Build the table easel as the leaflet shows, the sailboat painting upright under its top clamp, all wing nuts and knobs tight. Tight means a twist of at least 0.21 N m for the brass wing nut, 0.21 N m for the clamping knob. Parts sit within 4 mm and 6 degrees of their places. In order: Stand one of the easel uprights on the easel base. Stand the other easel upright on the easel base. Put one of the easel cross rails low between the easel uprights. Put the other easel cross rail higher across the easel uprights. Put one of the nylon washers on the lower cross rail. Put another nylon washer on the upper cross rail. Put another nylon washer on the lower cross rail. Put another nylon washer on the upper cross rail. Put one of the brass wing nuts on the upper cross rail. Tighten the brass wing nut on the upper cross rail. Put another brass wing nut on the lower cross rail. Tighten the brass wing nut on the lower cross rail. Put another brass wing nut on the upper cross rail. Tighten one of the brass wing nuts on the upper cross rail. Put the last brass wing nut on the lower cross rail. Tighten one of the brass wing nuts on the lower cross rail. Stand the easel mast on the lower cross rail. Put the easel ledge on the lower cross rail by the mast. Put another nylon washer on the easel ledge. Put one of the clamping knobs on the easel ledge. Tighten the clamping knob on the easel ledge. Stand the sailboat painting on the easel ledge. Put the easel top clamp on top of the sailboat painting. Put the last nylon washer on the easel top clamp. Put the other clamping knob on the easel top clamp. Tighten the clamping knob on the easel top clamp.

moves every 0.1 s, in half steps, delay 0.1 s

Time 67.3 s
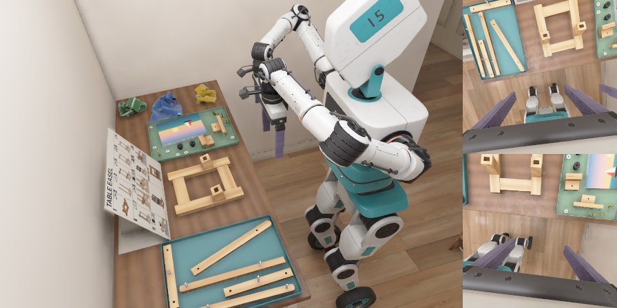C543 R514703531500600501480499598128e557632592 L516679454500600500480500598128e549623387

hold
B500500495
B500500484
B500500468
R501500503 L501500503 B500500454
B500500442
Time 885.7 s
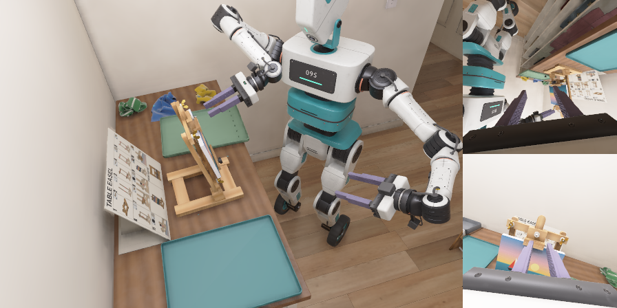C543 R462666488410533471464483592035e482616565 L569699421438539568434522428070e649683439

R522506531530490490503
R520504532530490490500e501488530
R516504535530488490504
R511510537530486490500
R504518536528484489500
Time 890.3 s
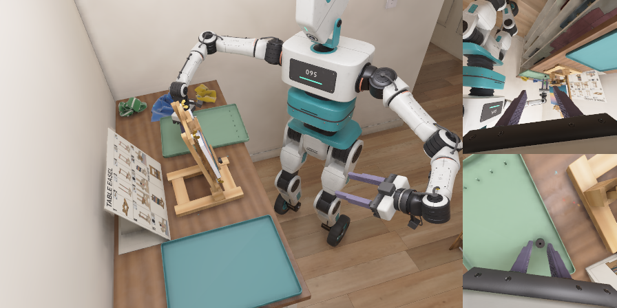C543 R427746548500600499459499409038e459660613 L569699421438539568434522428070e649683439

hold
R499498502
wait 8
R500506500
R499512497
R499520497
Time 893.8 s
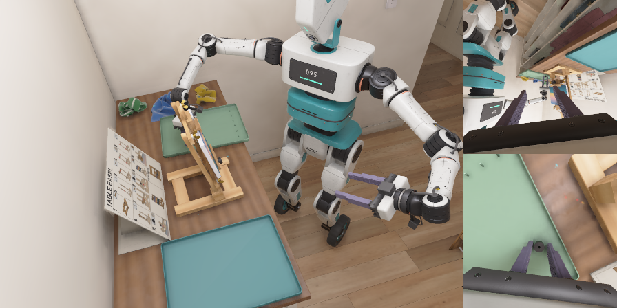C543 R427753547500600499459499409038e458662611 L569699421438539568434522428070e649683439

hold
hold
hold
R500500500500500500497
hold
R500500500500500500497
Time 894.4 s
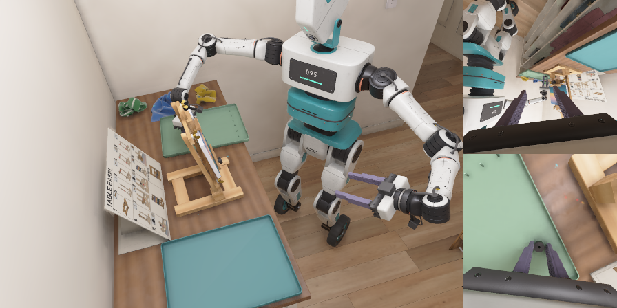C543 R427753547500600499459499409032e458662611 L569699421438539568434522428070e649683439

hold
R499500502500500500497
hold
R500500500500500500497
hold
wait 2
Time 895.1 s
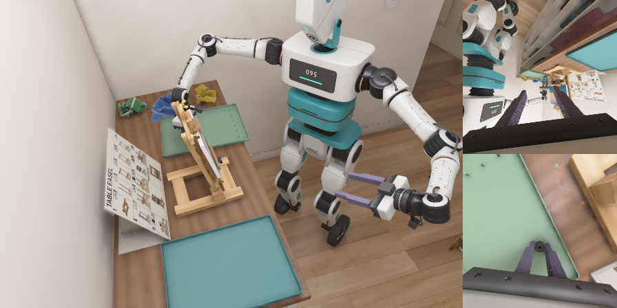C543 R427753547500600499459499409027e458662611 L569699421438539568434522428070e649683439

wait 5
R500490500
R501478498
R499462497
R499450497e503482504
R501444498
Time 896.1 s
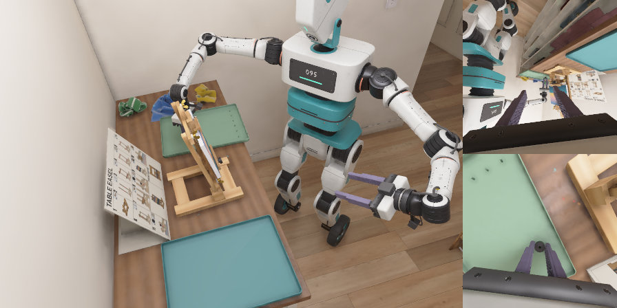C543 R426747547500600499458499409027e459661612 L569699421438539568434522428070e649683439

R502446501
R501458503
R499472502
R500486500
R498496499
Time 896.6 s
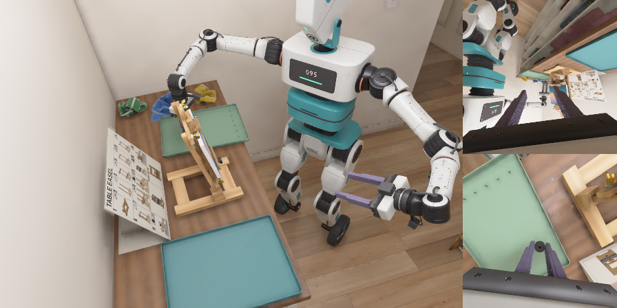C543 R427736547500600499459499409027e460657613 L569699421438539568434522428070e649683439

hold
hold
B499500500
B490500500
B475500500
B461500500
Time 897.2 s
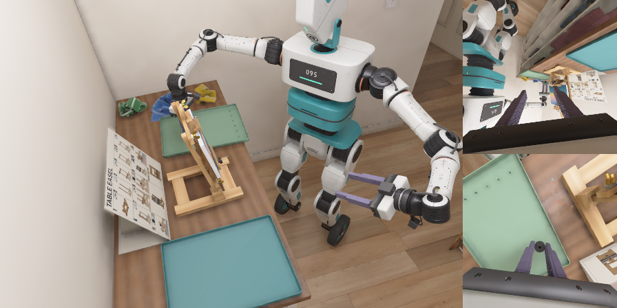C543 R427736547500600499459500409027e461657614 L569700421438539568434522428070e650683440

B455500500
B459500500
B471500500
B487500500
hold
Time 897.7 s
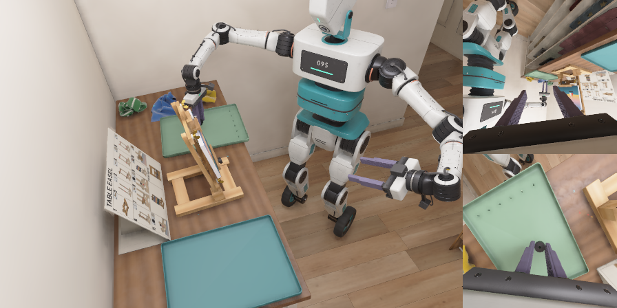C543 R441736563500600499459499409027e474657630 L584699437438539568434522428070e663683456

hold
R500500500
hold
hold
hold
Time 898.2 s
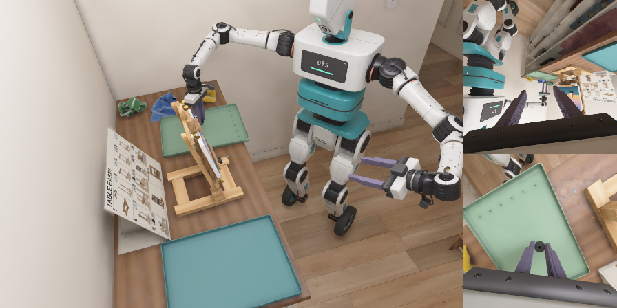C543 R441736563500600499459499409027e474657630 L583699437438539568434522428070e663683456

R503494495501496503500
R505486489500490504500
R510476480500482509500
R514468476503476513500
R517460471502474514500
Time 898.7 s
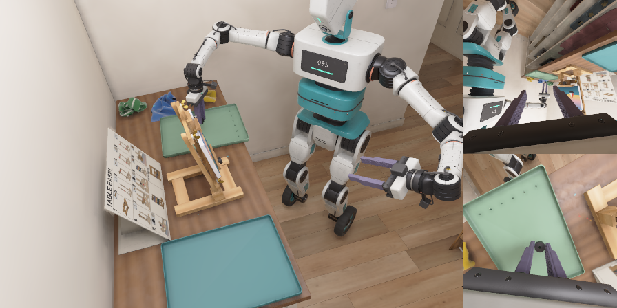C543 R443733561496600499466498406027e474656630 L583699437438539568434522428070e664683456

R518458469502472514500
R516460468504470515500
R517460466504470515500
R518460469502470514500
R517458471502470514500
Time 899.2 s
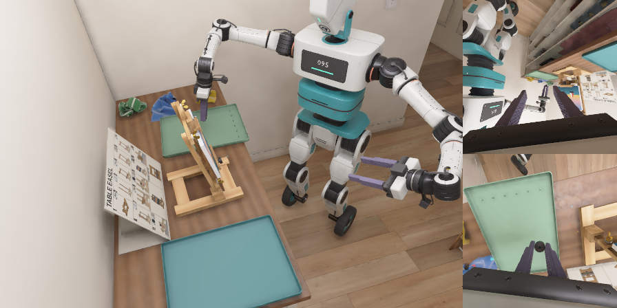C543 R447722553482598499492497400027e474652627 L583699437438539568434522428070e664683456

R518460469502470514500e504476488
R520460465501470516500
R520458465501470516500
R520456465504470515500
R517458466504472515500
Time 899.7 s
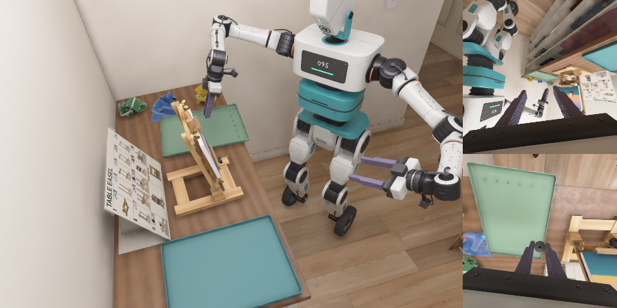C543 R453710544469595492521499402027e475647623 L584699437438539568434522428070e663683456

R514460467505472516500
R514462469509474518500
R514464469512476520500
R510466467512478522500
R508468466513478522500
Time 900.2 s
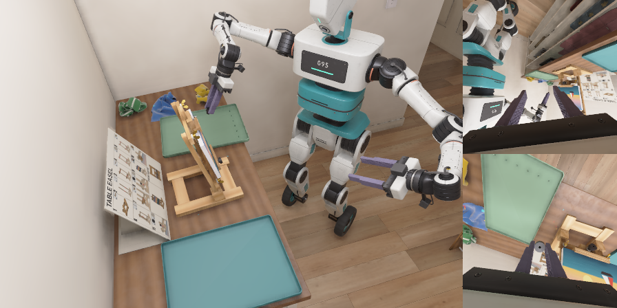C543 R457699535456589489545512411027e476640616 L583699437438539568434522428070e664683456

R509468464514478521500e510466454
R510468462514478521500
R510468462513478522500
R511468465513478522500
R511468465512476520500
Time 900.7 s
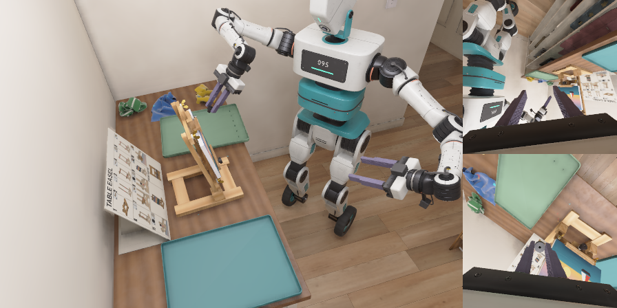C543 R460691525440580489557533425027e479632604 L584699437438539568434522428070e664683456

R512470463512476520500
R511468461513478522500
R511466461513478522500
R512466463514478521500
R509466464513478522500
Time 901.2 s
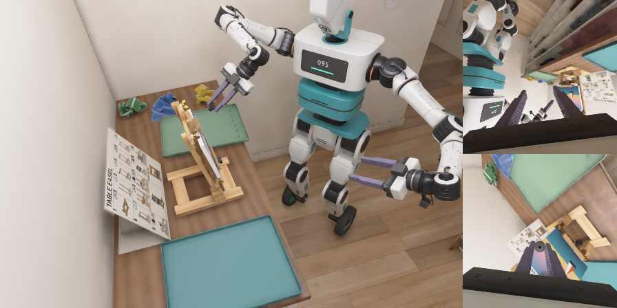C543 R463682515428568484563554444027e483627594 L584700437438539568434522428070e664683456

R509468464513478522500e523478476
R510468462514478521500
R506470461516480522500
R502476461515482523500
R495480457517484524500
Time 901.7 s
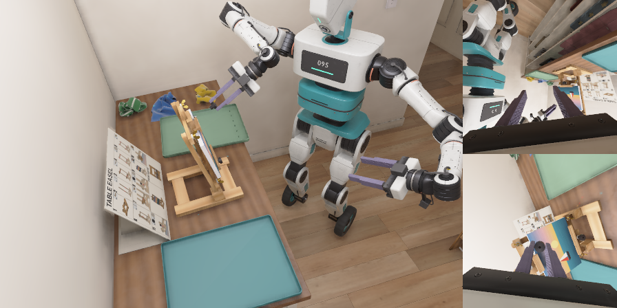C543 R466673504419554477559573465027e490621587 L584699437438539568434522428070e664683456

R490480457519488525500
R489482456519488525500
R489482459519488525500
R489482459519490525500
R490484457519490525500
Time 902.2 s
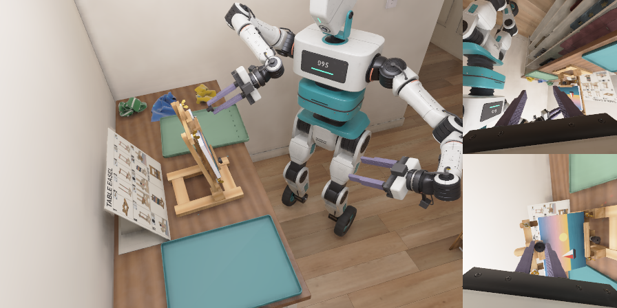C543 R464668493411538475543589485027e496620576 L584699437438539568434522428070e664683456

R489486459518488522500
R489488465517490520500
R486492475511494514500
R484496483506496510500
R482498491
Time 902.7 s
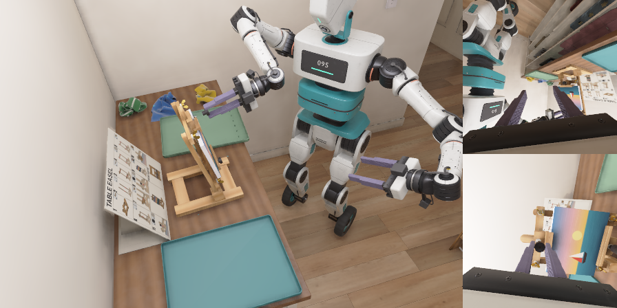C543 R461664483407524472525597502027e501621568 L584699437438539568434522428070e664683456

R485500495
R490500497
hold
R497500501
hold
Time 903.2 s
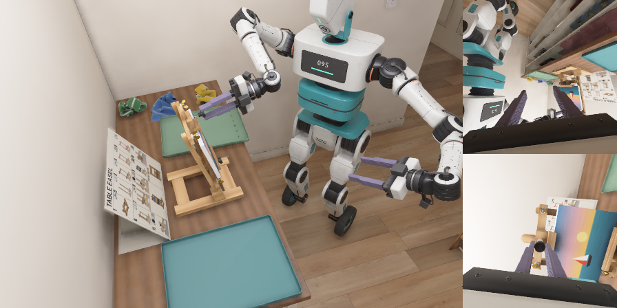C543 R458664481407523472523597504027e500622568 L584699437438539568434522428070e664683456

hold
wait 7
R498500499
R496500498
R496500500
R496502500
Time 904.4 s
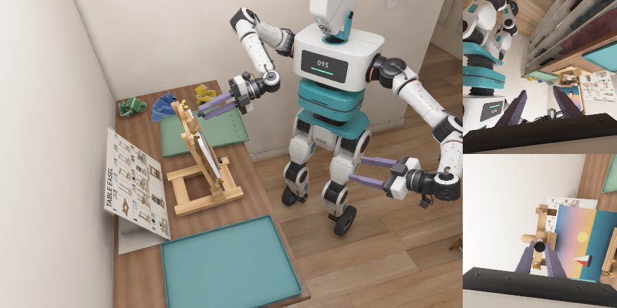C543 R457664481407523472523597504027e500622568 L584699437438539568434522428070e664683456

R496502500
R495502497
R496502498
R496502498
R496502498
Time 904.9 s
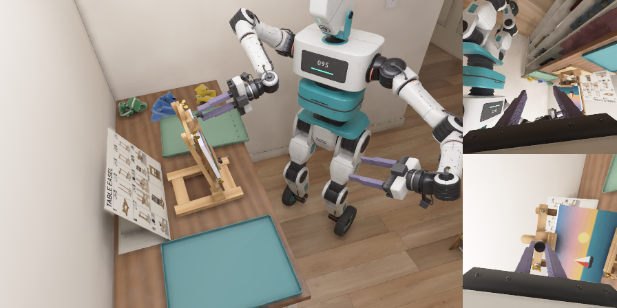C543 R456664481407523472523597504027e499623568 L583699437438539568434522428070e664683456

hold
R498502499
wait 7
R498502499
hold
hold
R500502500
hold
hold
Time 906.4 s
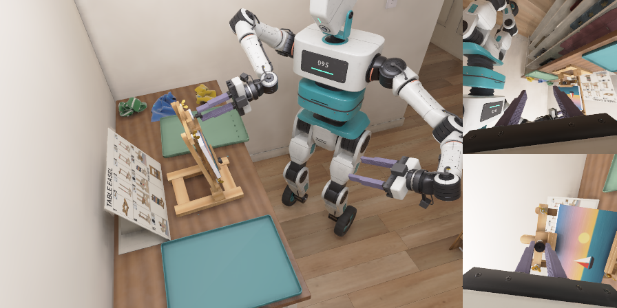C543 R455665481407522472522597503027e499623568 L584699437438539568434522428070e664683456

R498504499
hold
R496502498
R494502499
R494502499
R496502500
R496502500
hold
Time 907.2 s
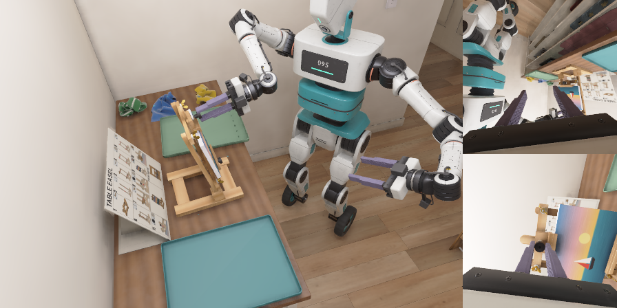C543 R454665480407522472522597504027e499623568 L584699437438539568434522428070e664683456

hold
hold
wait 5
R500502500463508488500e494506499
R500504500424518477500
R500504500408522474500
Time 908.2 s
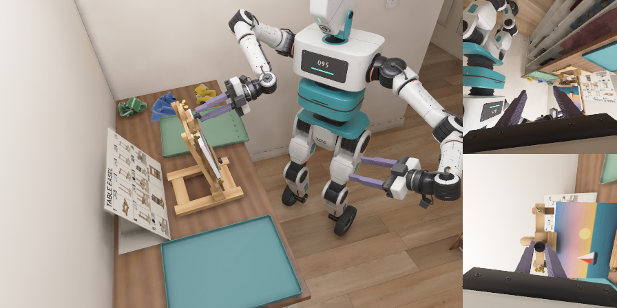C543 R454665480407523471528595485027e498624568 L584699437438539568434522428070e664683456

R498504499406522473500
R498502499406522473500
R498502499407520471500
R500502500406520473500e481530502
R500502500406522473500
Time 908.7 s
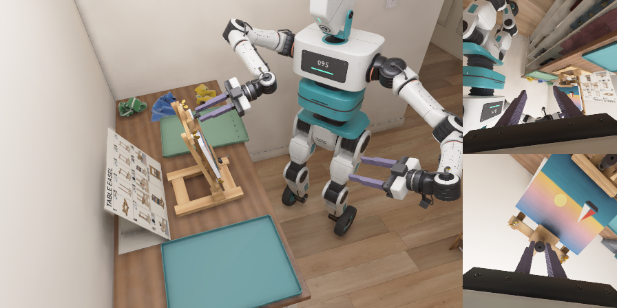C543 R454665481407522470536539415027e491632569 L584699437438539568434522428070e664683456

R501502498407522471500
R501502498407522471500
R500502500408522474500
R498502499408522474500
R499502497406522473500e487536498
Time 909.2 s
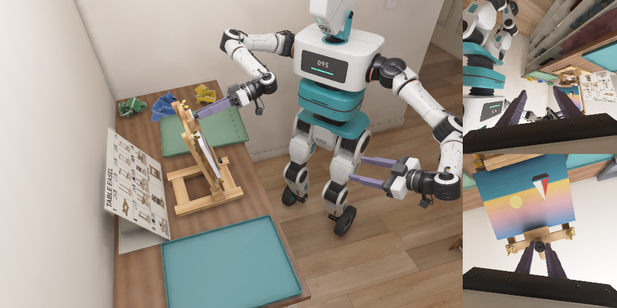C543 R454665481407521471516453413027e487642568 L584699437438539568434522428070e664683456

R499502497406522473500
R501502498406522473500
R499502497406520473500
R499502497408520474500
R499502497408520474500e496538496
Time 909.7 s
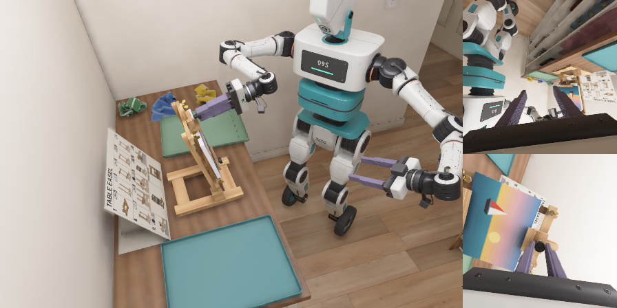C543 R454665481407521471485403481027e484653567 L584699437438539568434522428070e664683456

R501500498406522473500
R501500498406522473500
R501502498406520473500
R501502498406520473500
R501502498406522473500e505542491 Le500498500
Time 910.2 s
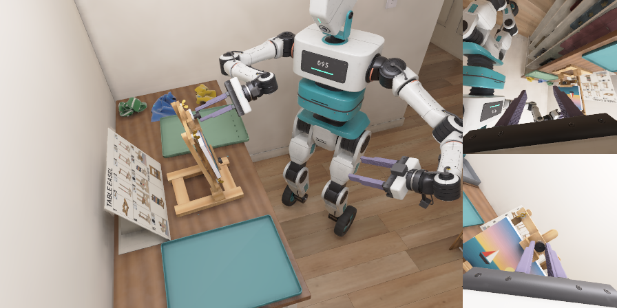C543 R454665481406521472466431563027e483664566 L584699437438539568434522428070e664683456

R499502497407522471500
R501504498409520472500
R501504498408520474500
R501504498406520473500e513544491
R499504497406520473500
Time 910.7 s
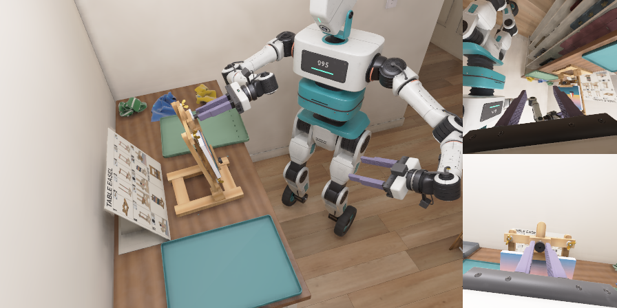C543 R454665481406521473475513596027e486677563 L584699437438539568434522428070e664683456

R499504497406520473500
R501504498407520471500e521544486
R501504498409520472500
R501504498409522472500
R499504497406522473500e530538486
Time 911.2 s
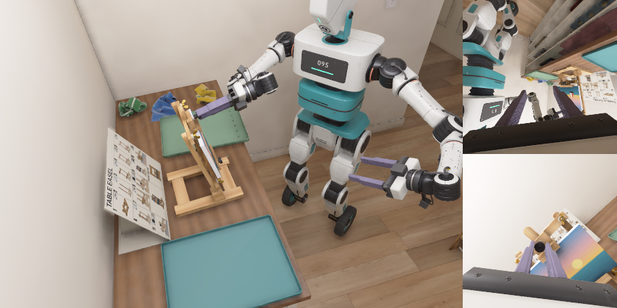C543 R454665480407522472504585553027e491688560 L583699437438539568434522428070e664683456

R499504497412520474500
R498504499446512484500
hold
R501504498496500498500
hold
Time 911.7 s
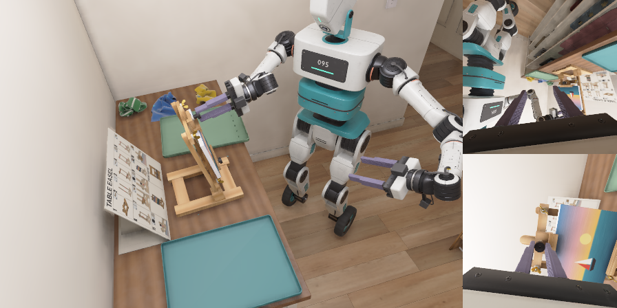C543 R454665480407522472522597504027e497695557 L584699437438539568434522428070e664683456

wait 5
R498504499501500498516
hold
hold
hold
R500498500504498502500
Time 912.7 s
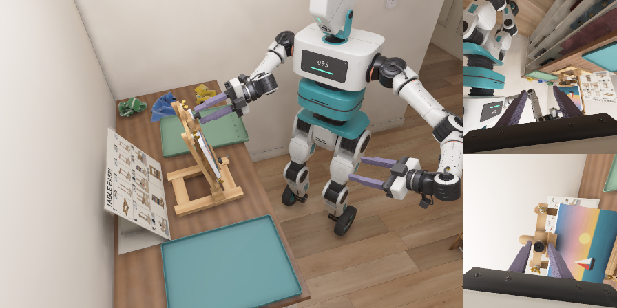C543 R454666480407523472523597504043e497695557 L583699437438539568434522428070e664683456

R500498500538492510500
R500500500574482522500e471466512
R500500500594478527500
R500500500598478527500
R501498498596478526500e473454513
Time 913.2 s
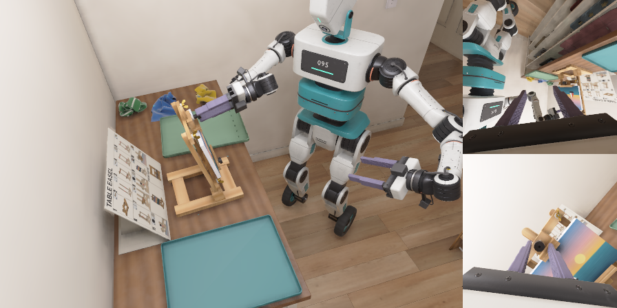C543 R454666480407522472502582557043e492690559 L583699437438539568434522428070e664683456

R500500500596478526500
R499500502598478527500
R501498503598476527500e481450515
R502498501596476526500
R499500502596478526500
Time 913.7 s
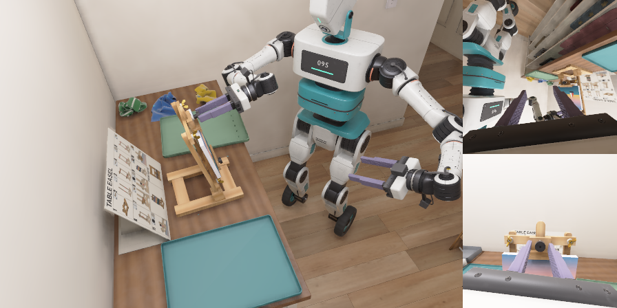C543 R454665481406521472472502596043e486677563 L584699437438539568434522428070e664683456

R498502499596478526500
R498500499596478526500e492448512 Le502500501
R500500500598478527500
R501500503598478527500
R500500500596478526500
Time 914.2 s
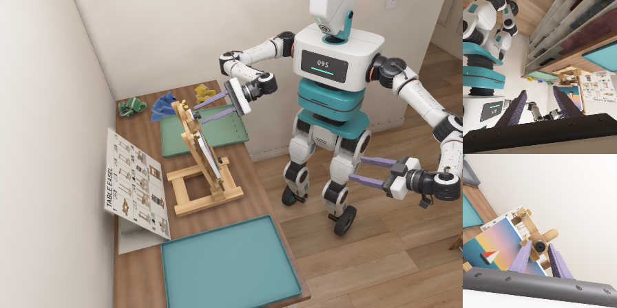C543 R454666481406521472467420550043e483664566 L584699437438539568434522428070e664683456

R501500498596476526500e501452507
R501500498596476526500
R502500501596478526500
R501502498598478527500
R501500498598476527500e513452505
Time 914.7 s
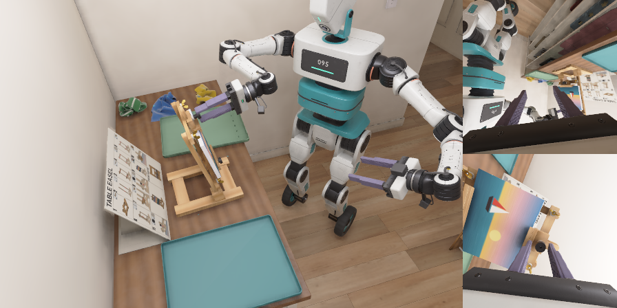C543 R454665481407521471492409460043e484652567 L584699437438539568434522428070e664682456

R500500500596476528500
R500498500596476528500
R500498500598478527500
R502500501598478527500
R503500499596478526500e520456501
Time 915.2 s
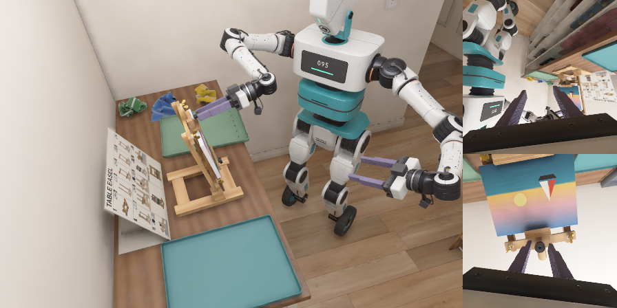C543 R453665481407522471525479405043e487640568 L583699437438539568434522428070e664683456

R500500500596478526500
R500498500598476527500
R500500500598476527500
R499500502596478526500
R500500500596478526500
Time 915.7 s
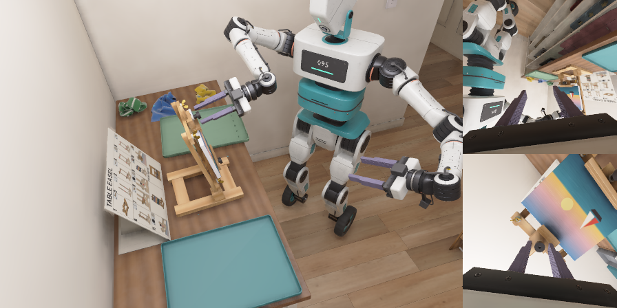C543 R454665480407523471536567436043e493630568 L584699437438539568434522428070e664683456

R500500500597476529500e528466498
R500500500592478526500
R500500500561486517500
hold
hold
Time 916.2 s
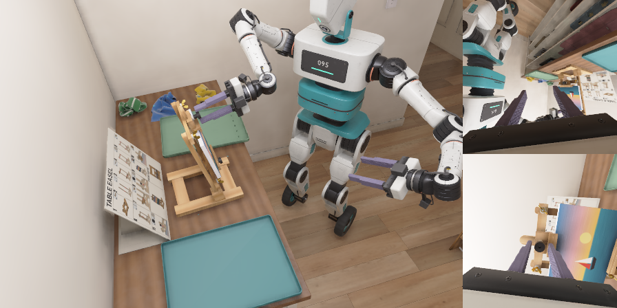C543 R454665480407522471522597504043e499623568 L584699437438539568434522428070e664683456

R500500500501500498497
hold
R500500500
hold
R500500500499500502497
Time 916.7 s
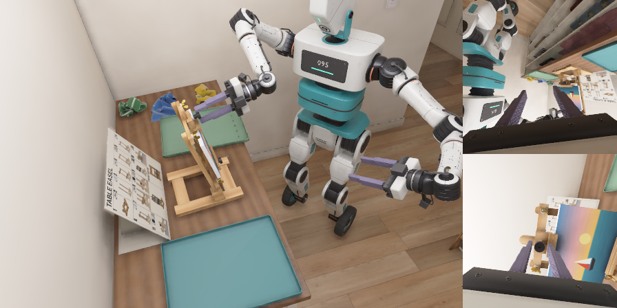C543 R454665480407523471523597504040e499622568 L584699437438539568434522428070e664683456

hold
R500502500500500500497
hold
R500500500500500500497
hold
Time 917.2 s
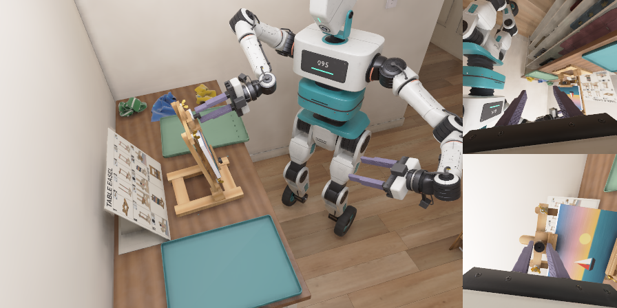C543 R454665480407523471522597504031e499623568 L584699437438539568434522428070e664683456

R500500500500500500497
hold
R500502500501500498497
hold
R500502500500500500497
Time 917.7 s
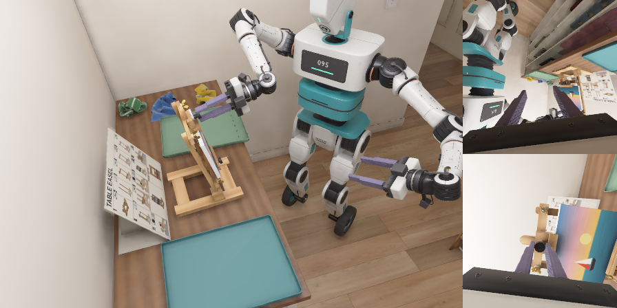C543 R454665480407523471522597504027e499623568 L584699437438539568434522428070e664683456

hold
hold
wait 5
R500502500460510486500
R500502500419520475500
R500502500403522471500
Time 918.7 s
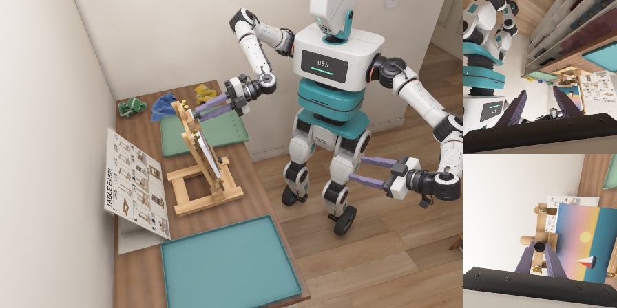C543 R454665480407523471526596492027e498624568 L584699437438539568434522428070e664683456

R500502500400522472500
R498504499401524470500e478530500
R498504499403524471500
R500502500403522471500
R500502500401522470500
